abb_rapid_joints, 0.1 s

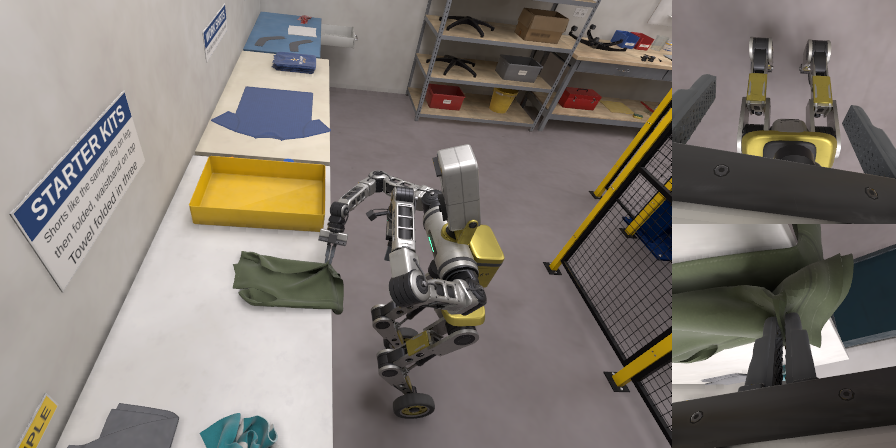R joints 67 52 -73 108 -86 56 -28, 454 -93 879, 15 63 -76, -97 23 0, 5. L joints 121 21 -75 109 -53 103 -94, 276 33 1122, 0 0 -100, -18 -98 0, 107. Torso joints 346. Base. Camera 584 882 2010, -10 -72 -68, -99 4 11
T_ROB_R: MoveAbsJ [66.9,51.9,-72.8,107.8,-85.7,56.1,-28.2], vmax, fine, tool0;
T_ROB_R: g_MoveTo 5.1;
T_ROB_L: MoveAbsJ [121.3,21.2,-74.6,108.8,-52.7,103.0,-94.4], vmax, fine, tool0;
T_ROB_L: g_MoveTo 107.5;
Set_torso [346.0];
Set_base [0.0,0.0,0.0];

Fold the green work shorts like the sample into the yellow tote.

T_ROB_R: MoveAbsJ [60.1,56.5,-70.6,107.4,-79.8,49.9,-39.6], vmax, fine, tool0;
T_ROB_R: g_MoveTo 6.9;
Set_base [0.1,0.0,0.0];
